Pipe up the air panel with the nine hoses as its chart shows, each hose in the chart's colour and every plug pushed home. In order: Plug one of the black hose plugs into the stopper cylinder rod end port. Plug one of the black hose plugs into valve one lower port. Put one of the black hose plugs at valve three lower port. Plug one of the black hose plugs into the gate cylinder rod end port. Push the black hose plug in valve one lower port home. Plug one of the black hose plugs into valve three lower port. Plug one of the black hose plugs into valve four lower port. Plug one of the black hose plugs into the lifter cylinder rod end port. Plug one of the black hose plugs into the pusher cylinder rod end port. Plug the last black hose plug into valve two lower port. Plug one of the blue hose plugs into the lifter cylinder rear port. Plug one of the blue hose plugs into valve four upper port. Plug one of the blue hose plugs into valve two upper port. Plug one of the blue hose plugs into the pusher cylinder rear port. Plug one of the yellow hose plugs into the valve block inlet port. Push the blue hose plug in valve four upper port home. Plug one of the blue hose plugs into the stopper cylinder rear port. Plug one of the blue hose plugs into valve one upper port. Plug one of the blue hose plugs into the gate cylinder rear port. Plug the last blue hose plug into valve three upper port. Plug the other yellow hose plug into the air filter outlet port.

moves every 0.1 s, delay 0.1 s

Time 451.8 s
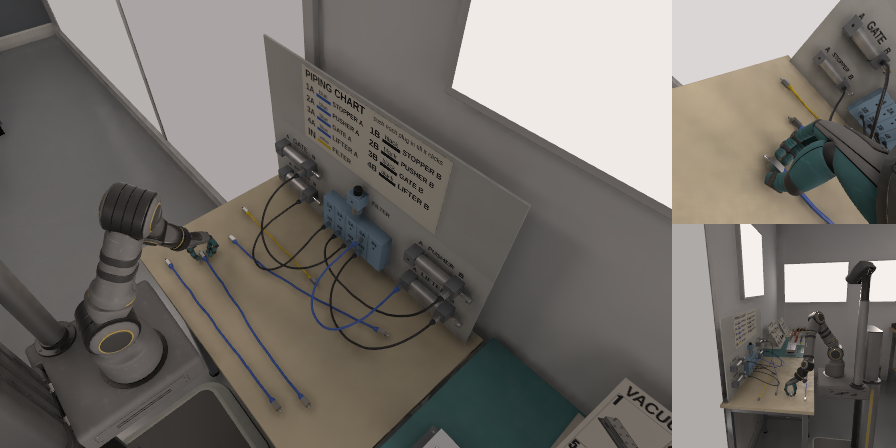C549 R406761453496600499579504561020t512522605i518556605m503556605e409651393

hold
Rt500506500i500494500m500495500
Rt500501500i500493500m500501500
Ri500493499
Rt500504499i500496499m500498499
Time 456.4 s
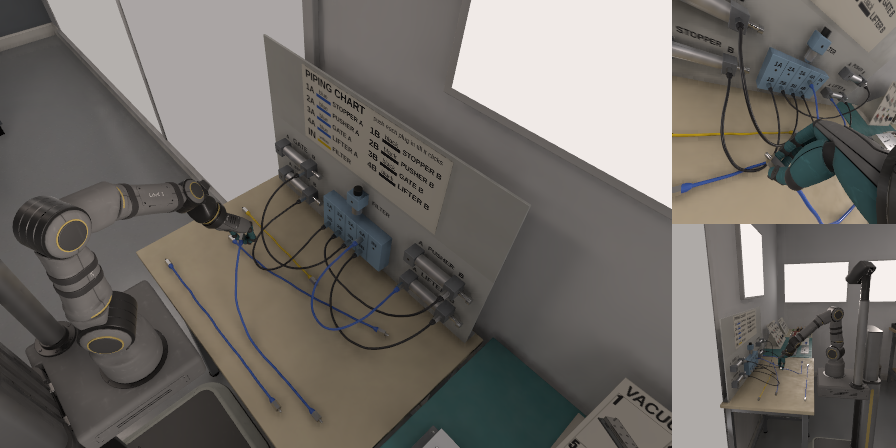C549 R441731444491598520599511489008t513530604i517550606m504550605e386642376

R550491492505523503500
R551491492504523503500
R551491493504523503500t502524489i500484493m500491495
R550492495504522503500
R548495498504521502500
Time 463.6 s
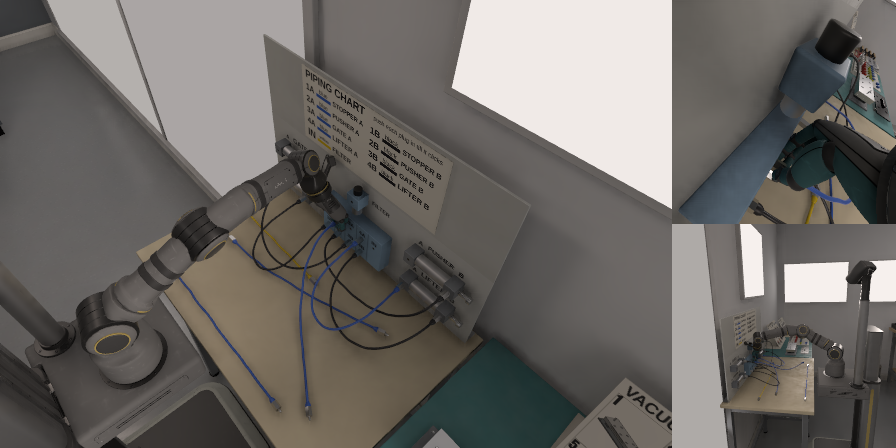C549 R501732461502593536565526429008t507530604i517551606m502551605e434674400

R497500498t500499500i500501500m499501500
R495501497t501499500i500502500m500502500
R495501495500500500500t500498499i500502499m500502499
Rt502493500i500504499m501505499
R498500497t504495500i501504499m501504500
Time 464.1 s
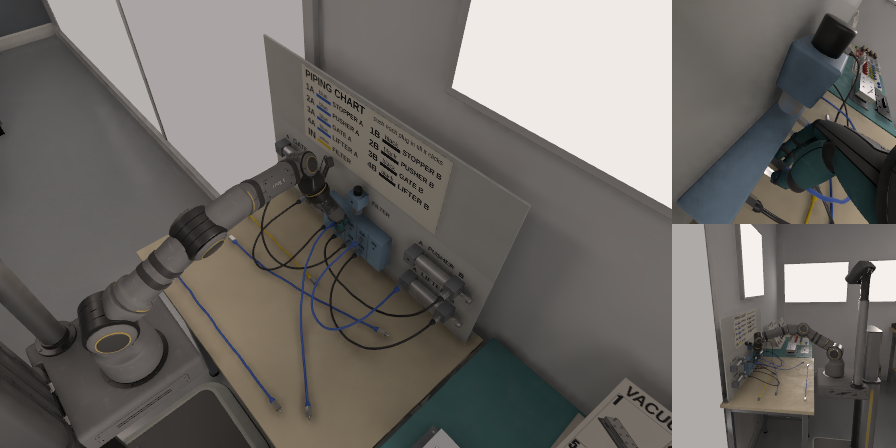C549 R500733461502593537566526429013t507528604i516554606m501554606e433672398

Ri501501500m502501500
Rt503499500i501499500
Rt502500500m501498500
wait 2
Rt501502500i500498500m500498500
Rt501504500i500496500m500495500
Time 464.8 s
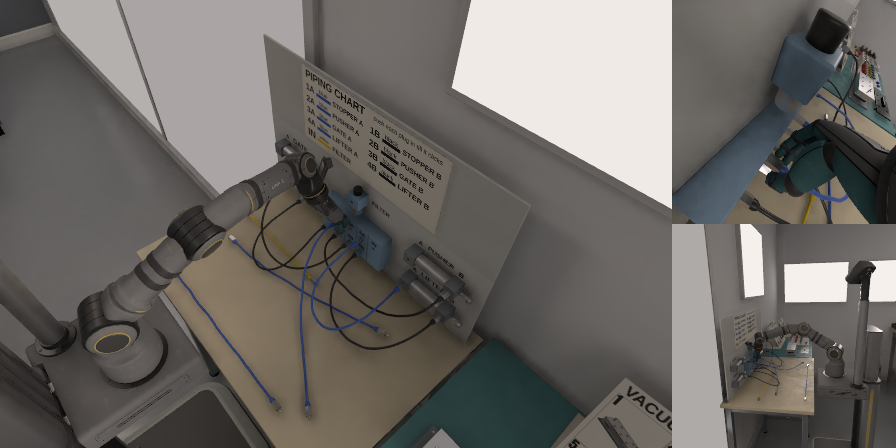C549 R500733460503593536566526429020t512523604i518556605m503556605e433671398

Ri500496500
Rt500503500i500495500m500495500
Rt500503500i500501500m500499500
Rt500503501i500501500
R500499500t500499500i500498499m500499499
Rt501511496i500489497m500494498
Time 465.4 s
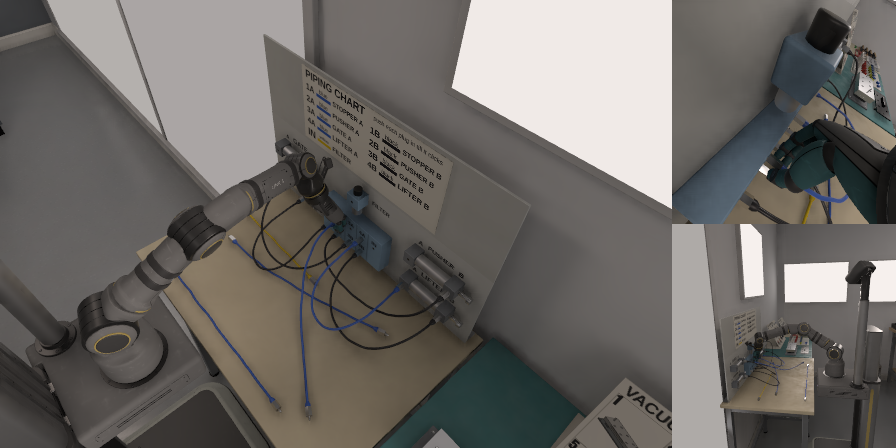C549 R500733460502593536566526429012t513528604i518553605m503552606e433671398

Rt503524489i499481493m501489495
Rt504532483i499477490m501487494
hold
Ri499478489m500488494
hold
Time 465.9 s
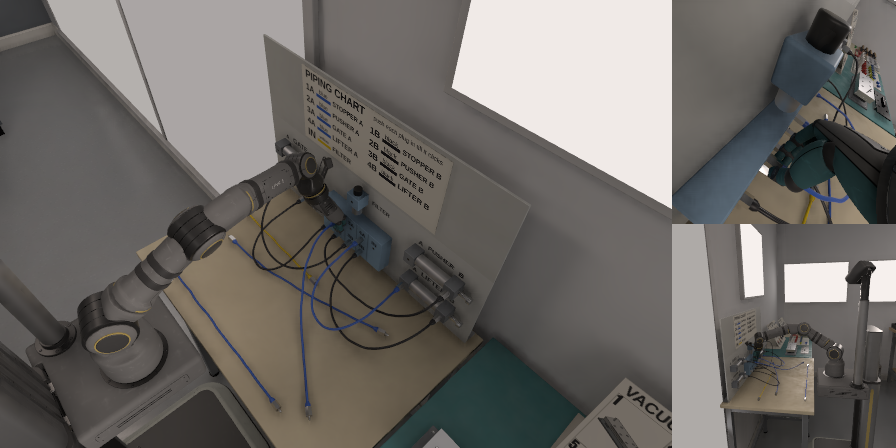C549 R500733460502593536566526429007t513530604i516550605m504549605e433671398

hold
R501499501
hold
R502499502
R502499503
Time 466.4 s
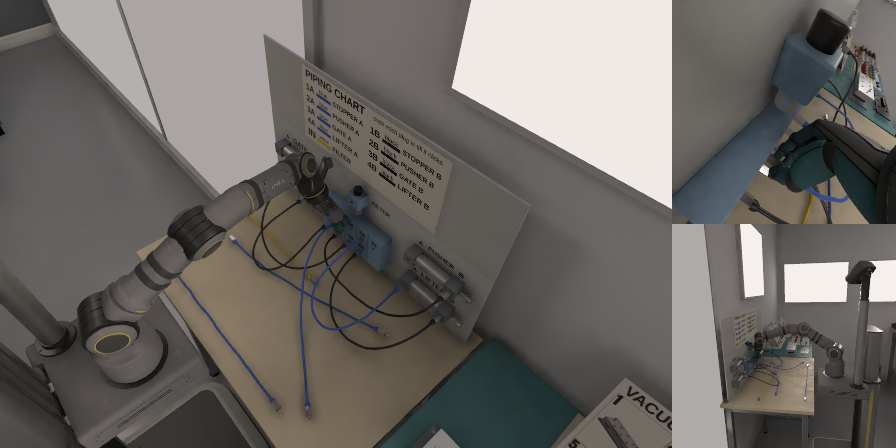C549 R500733460502593536566526429007t513530604i518550605m503549605e433671398

R503499504
R503499505
R503499505
R504500506
R503499506
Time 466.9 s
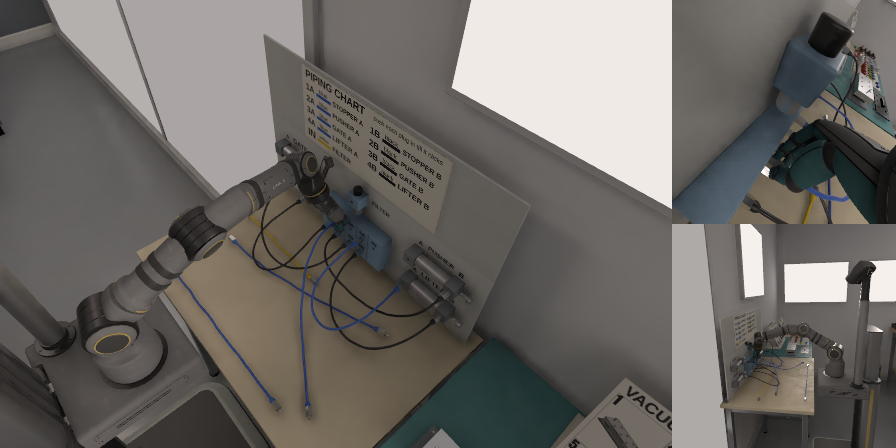C549 R500732460502593536565526429007t512530604i518550605m503550605e433672399

R503499506
R503499506
hold
hold
hold
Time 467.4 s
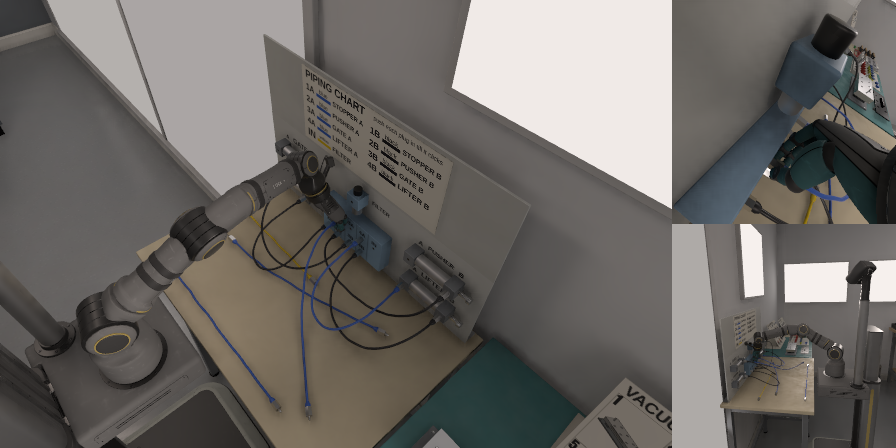C549 R501732460502593536565526429007t511530603i518550605m502550605e434673400

R502499504
R501500502
R500500501
R499500499
R499500498
R498500498t506530484i498477488
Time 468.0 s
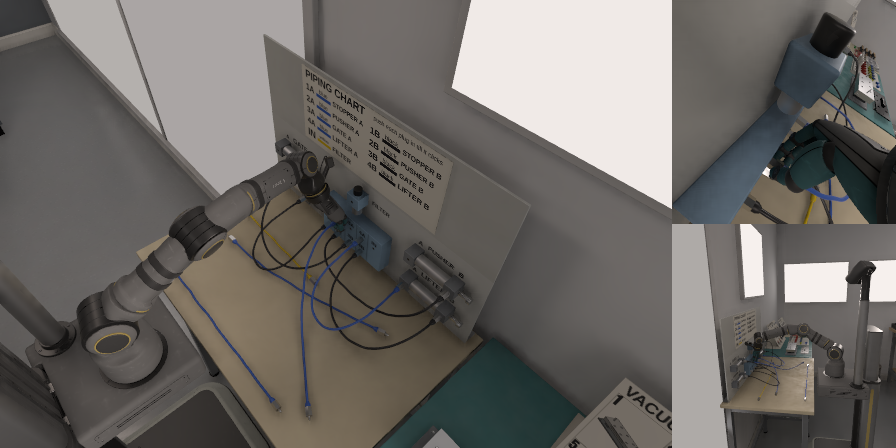C549 R501733460503593536565526429007t512530604i518550605m503550605e433672399

hold
hold
R499499499
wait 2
R500499499t502516493i499488495m501494497
Rt499500500i500499500m500499500
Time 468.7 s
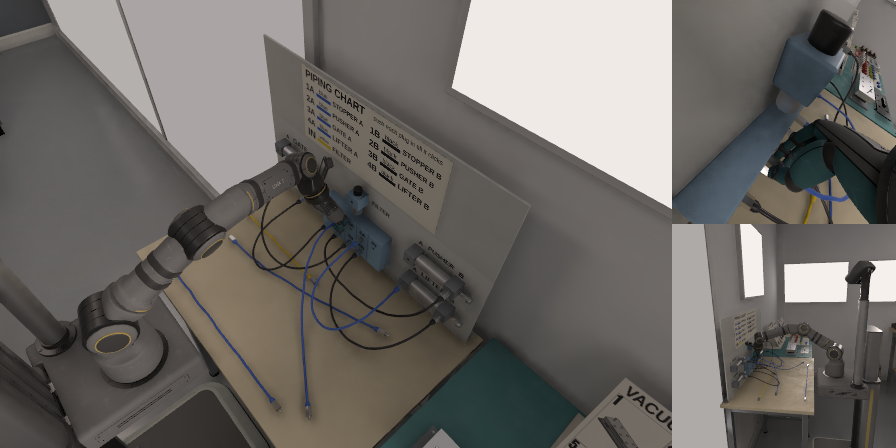C549 R500733460503593536566526429008t513529604i519550605m503550605e433671398

R498496497t500499500i500501500m500501500
R496494494t500499500i500502500m500502500
R494491492t500499500i500502500m500502500e498490490
R493491491t500498500i500502500m500502500
Rt500496500i500504500m500504500
R498497496i499502500
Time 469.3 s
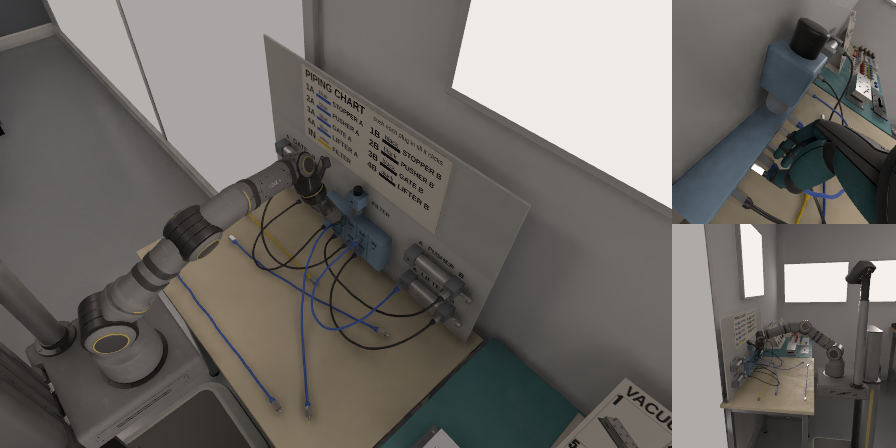C549 R498730457503593537566526429015t513526604i519554605m503553605e432668395

hold
Rt499498500i499500500
R500499499
hold
R500499499
R499497498
R497495497
R493490494
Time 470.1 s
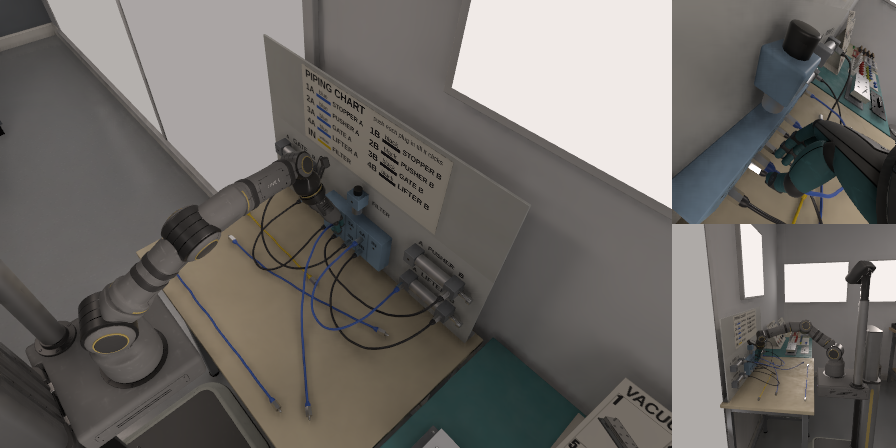C549 R498730457503593536566526429020t513523604i518555605m503555605e432667394

R490486491
R487483486500502500500
R486482480500505501500
R488484472499510502500
R490487466499514503500
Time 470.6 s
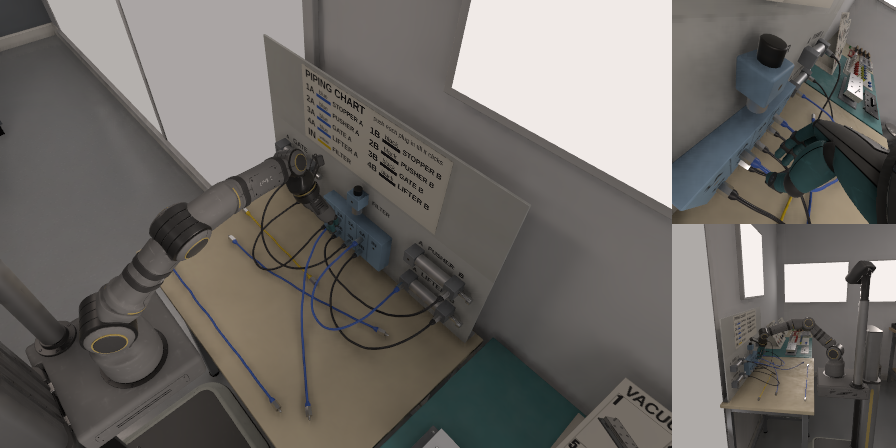C549 R494724453503593537564526428020t513523604i518555605m503555605e428661390

R492490460498518504500
R494491456498521504500
R494492454498523505500
R495493454498524505500
R495493454498524505500e494493486
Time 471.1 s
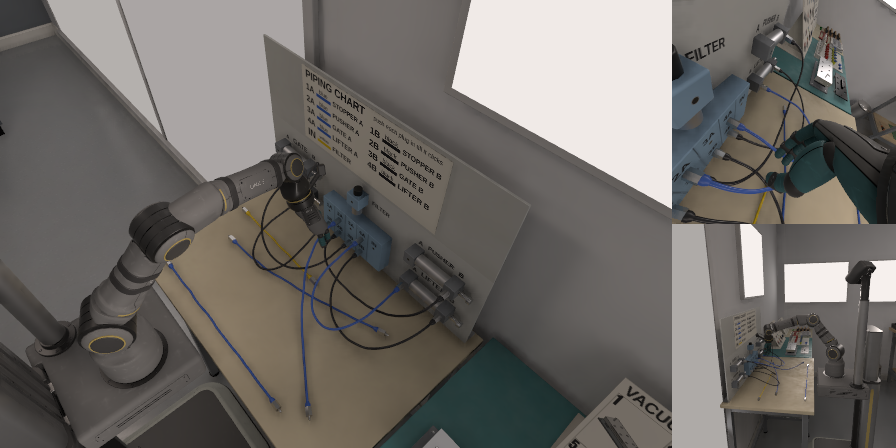C549 R491720437508594534544527414020t513523604i518555605m503555605e423655384

R495494454498524504500
R495494454498523504500
R495495455498523505500
R496499456498523505500
R496503457498524505500
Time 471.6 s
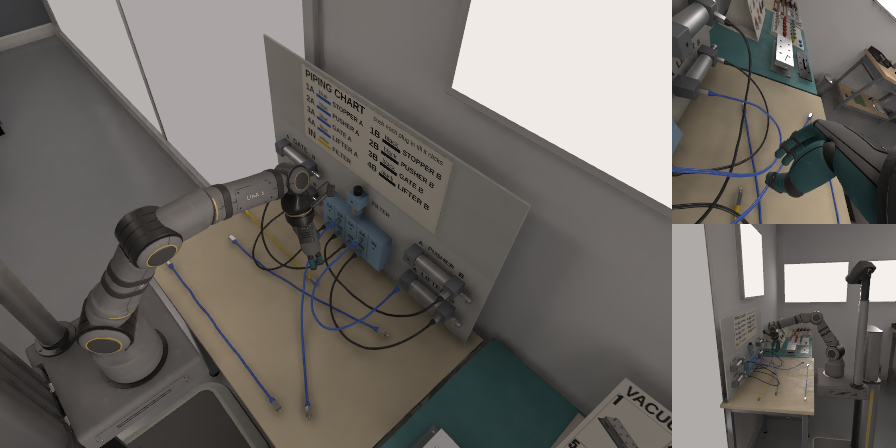C549 R489718417513595528509527404020t513523604i518555605m503555605e420652378

R496508459498524505500
R497511459498524504500
R497514460498524504500
R497516460498524504500
R497517460498523505500
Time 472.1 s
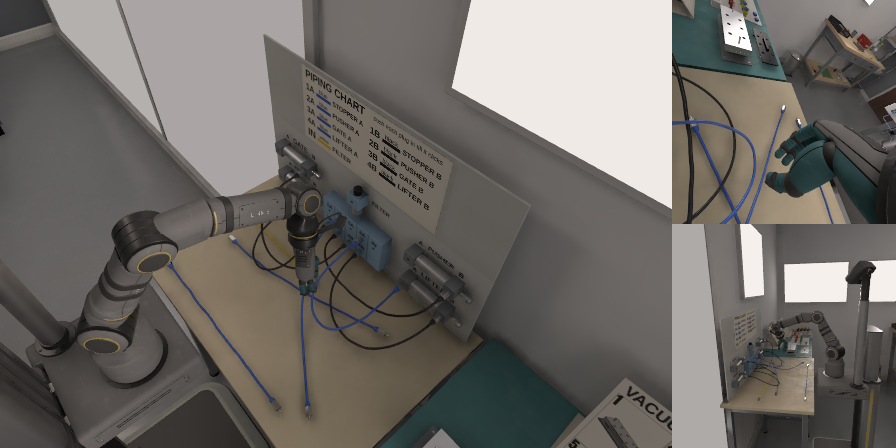C549 R488721400515597521475524406020t513523604i518555605m503555605e421652375

R497518461498523505500
R498518461498523505500
R498518461498524504500e512507488
R498518461498524504500
R498518461498524504500
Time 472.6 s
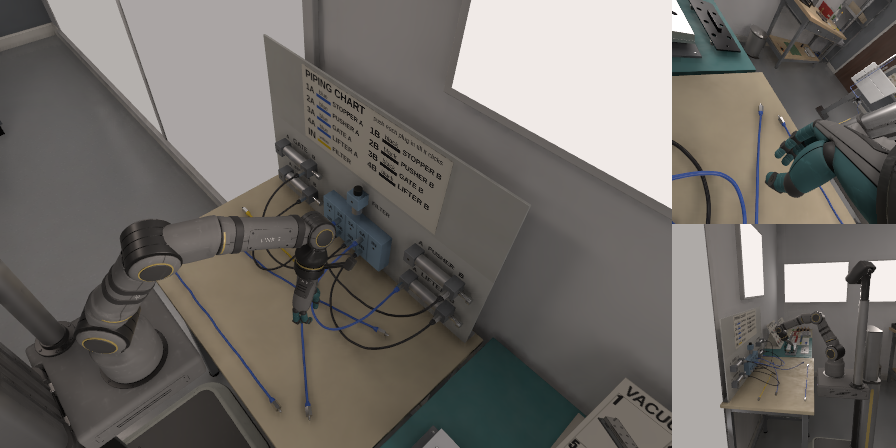C549 R487728386515598514448520417020t513523604i518555605m503555605e424653372

R498518462498524505500
R498518462498524505500
R498518462498524504500
R498518462498523504500
R498518462499523504500
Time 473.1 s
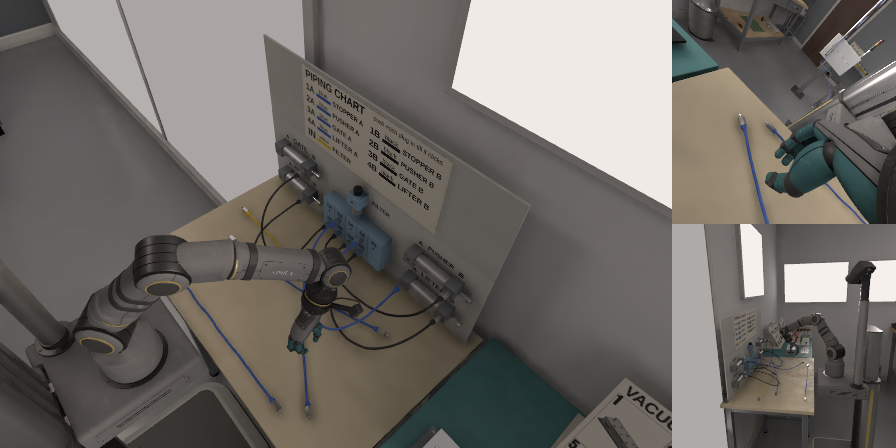C549 R486736368512599506420513441020t513523604i518555605m503555605e430658367

R498518463499522504500
R498520466499520504500
R499521469498518503500i500501500m500501500
R500522472498516503500
R501523475499515502500
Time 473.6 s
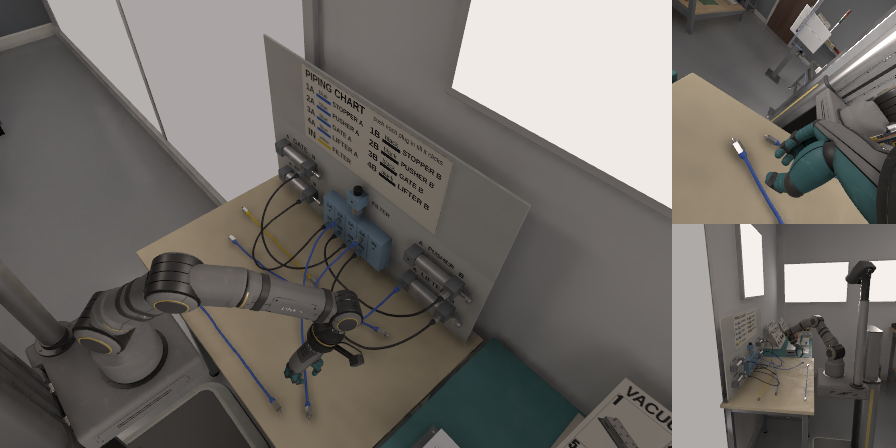C549 R485744354508600502406508466020t513523604i518556605m503556605e435664362

R501522478499513502500
R500520482499511502500
R500515486499508501500
R500511490499506501500
R500506494
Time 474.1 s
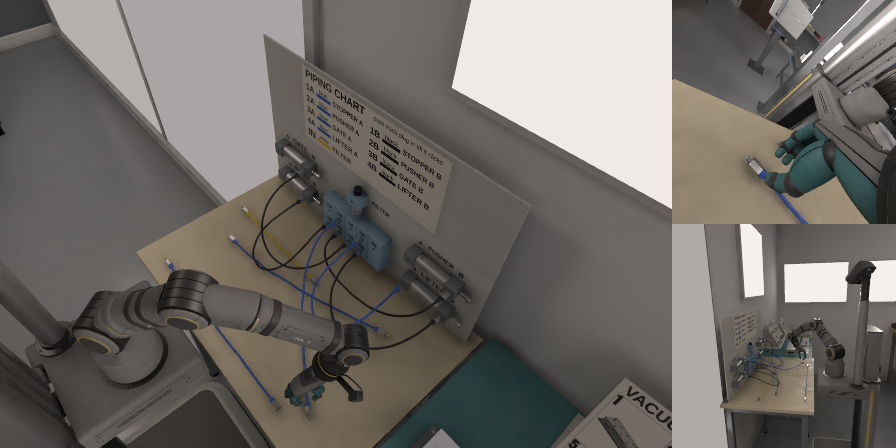C549 R485752347505600499402505481021t512523604i518556605m503556605e439669359

hold
hold
hold
R500501501499500500500
R500503501498500499500
R500506501495500499500e502500511
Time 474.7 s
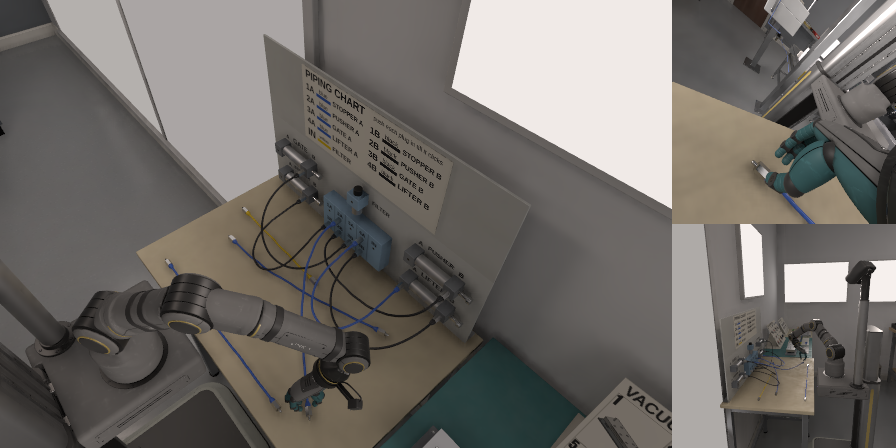C549 R485753345505600499401504484021t512523604i518556605m503556605e440670358

R500509501493501499500
R500511502492501499500e505503519
R500512501
R500511501496500499500
R500510500e504504508
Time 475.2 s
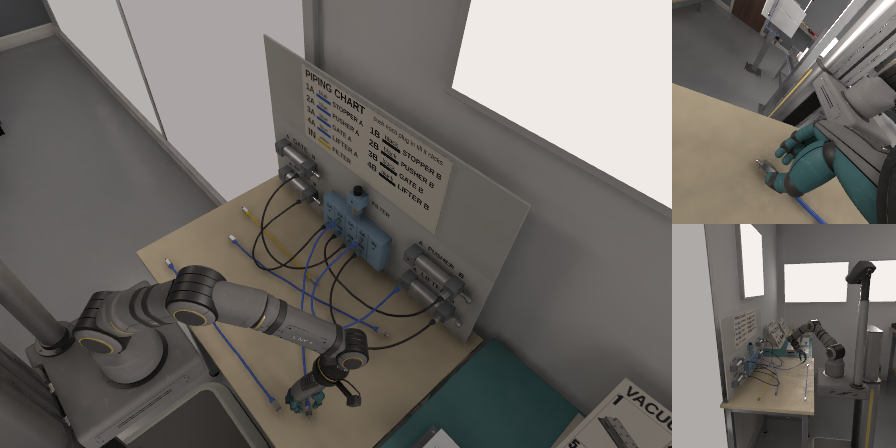C549 R485757345506599490401504484021t512523604i518556605m503556605e441671363

R500510500
R500509500
R500508501
hold
R500503500
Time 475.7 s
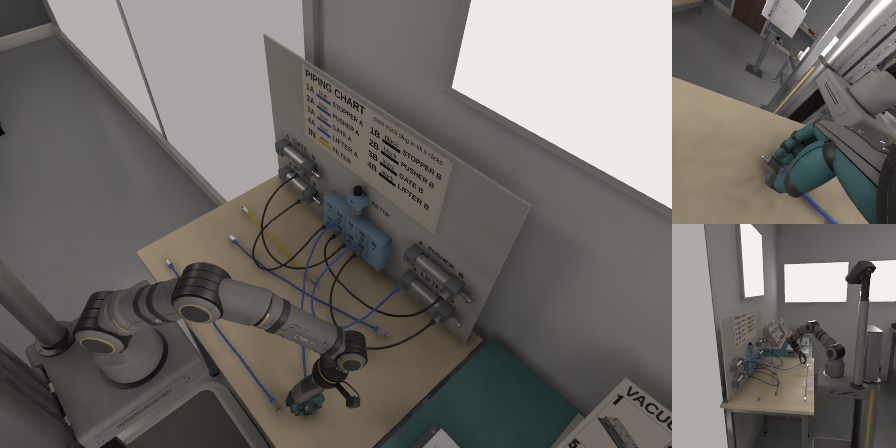C549 R485761345507599489401505484021t512523604i518556605m503556605e442673365

hold
Rt500504501i500495500m500496501
hold
Rt500504500i500494500
Rt500506500i500494500m500496501
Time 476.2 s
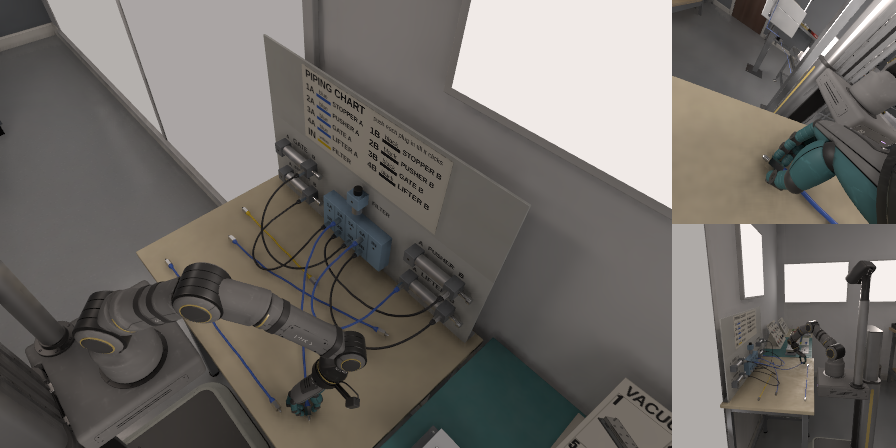C549 R485761345506599489401505484014t513525605i518552606m503553605e442673365

Rt500506500i500494500m500495501
Rt500501499i500499499m500495500
Rt500504499i500496499m500499500
Rt501510497i500493498m500499499
Rt502515495i499491497m500498499
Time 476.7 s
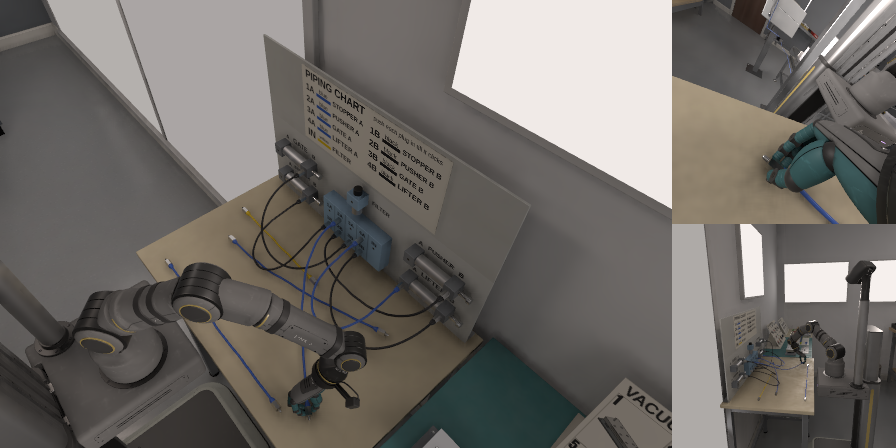C549 R485761345506599489401505484011t512526605i518549606m503550605e442673365

Rt502517494i499489496m500497499
hold
Rm500496499
Rt502515495
hold
Rt502517494i499487495
R501501501t502518494m501495498
R501499501e500500506
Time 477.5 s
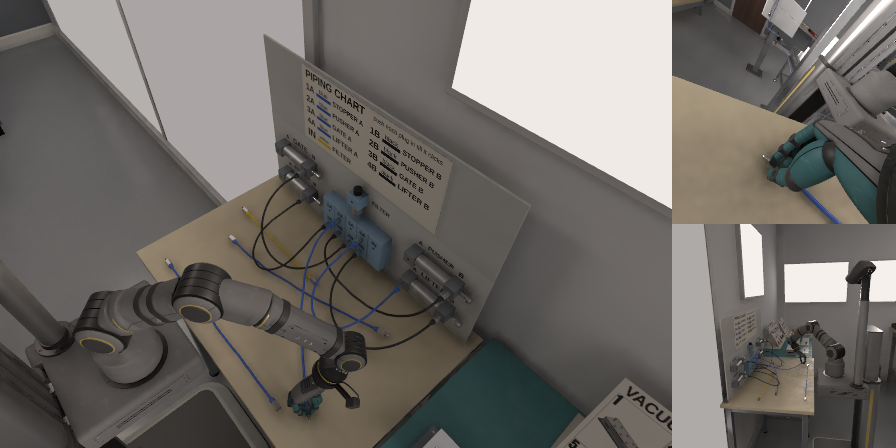C549 R485761345506599489401505484009t512528605i518549606m503550605e442673365

R501498501
R500496500
R500494500
R500494500
R500493501
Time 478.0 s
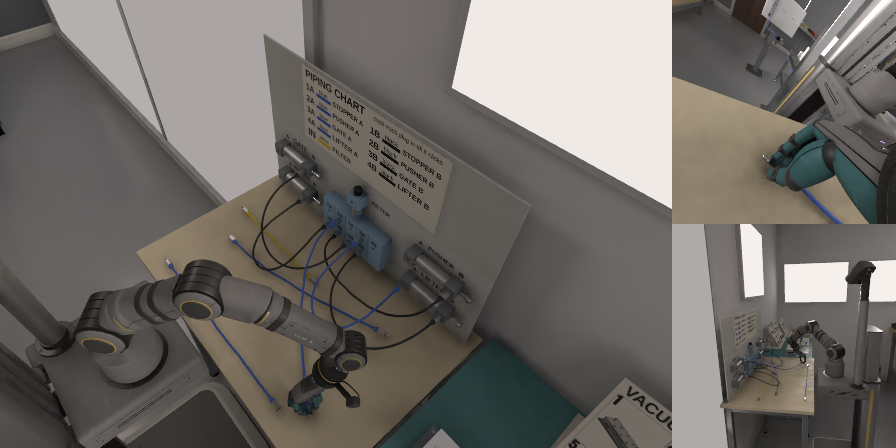C549 R485760345507599489401505484008t512528605i518549606m504550605e442672366

R501492501
R501491502
R502491502
R502492502
hold
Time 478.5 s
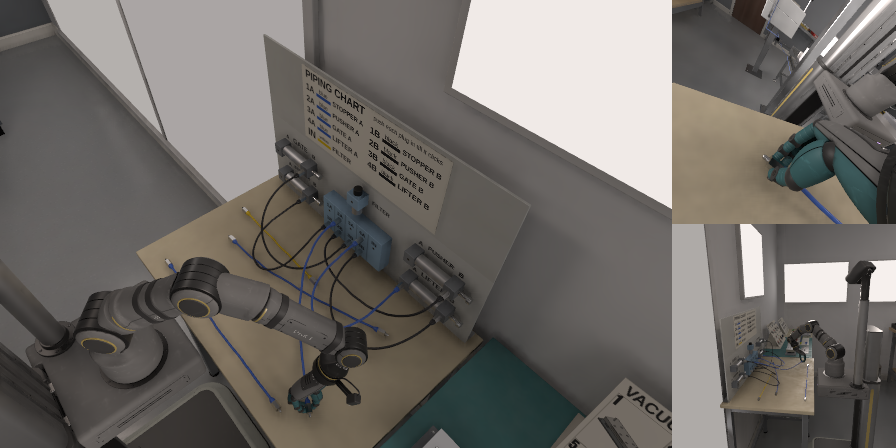C549 R486757346507599489401505484008t512528605i518549606m504550605e441671367

R501496501
hold
hold
hold
hold
R500496501500499500500t503523490i499483492m500493497
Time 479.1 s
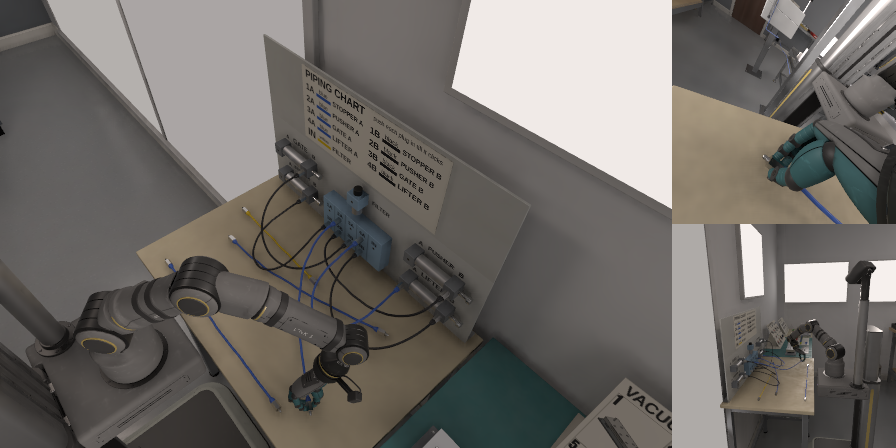C549 R486756346507599489401505484008t512528605i518549606m504550605e441671367

R500491503499498500500t504525489i499482492
R500481506499495500500
R501471509498493500500
R502461512498490500500
R502454514498488500500
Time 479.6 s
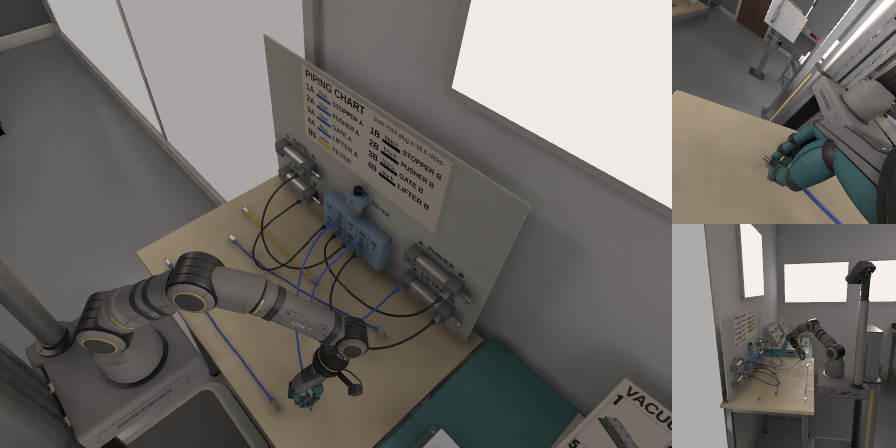C549 R486751347507599488402505480008t512529605i519548606m504550605e439668368

R502450514497486500500
R502449515497486500500
R503451515497486500500
R505453515497486500500
R508458516497484500500
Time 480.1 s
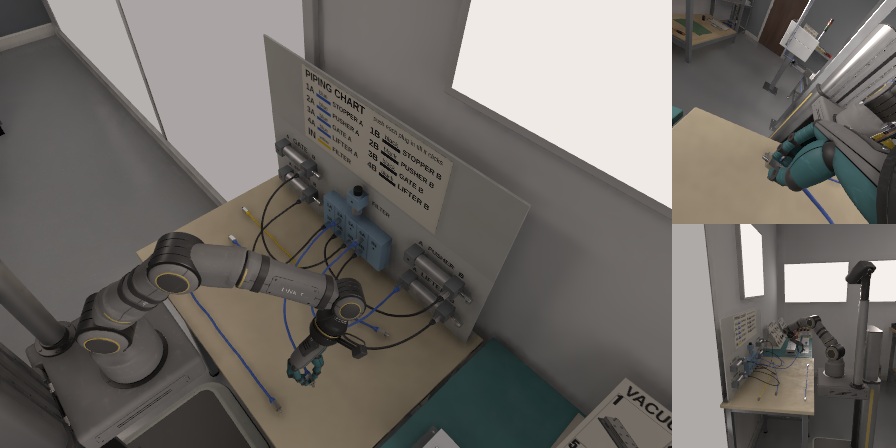C549 R487732353510599486408504462008t512529605i519548606m504550605e432660373

R512463516496482500500
R515468516496481500500
R518472516496479500500
R520475516496479500500
R522476516496478500500
